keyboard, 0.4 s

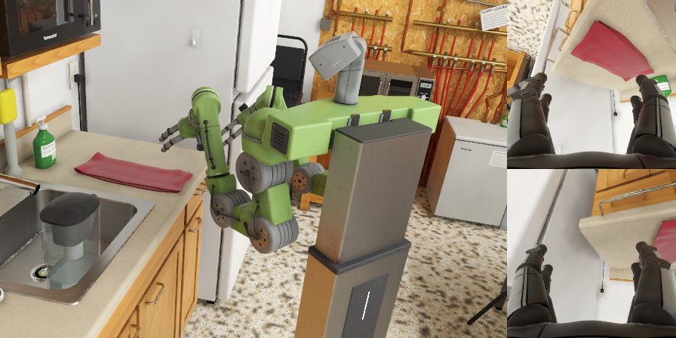R -15 680 1813, -53 74 43, -51 13 -85, 126, tips 18 -74 147, 18 74 147, -18 74 147, -18 -74 147. L -160 621 1530, -27 74 61, -91 0 -41, 126, tips 19 74 147, 18 -74 147, -18 -74 147, -18 74 147. Camera 1709, 4 41 91, 100 -10 0

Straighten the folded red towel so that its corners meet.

esc
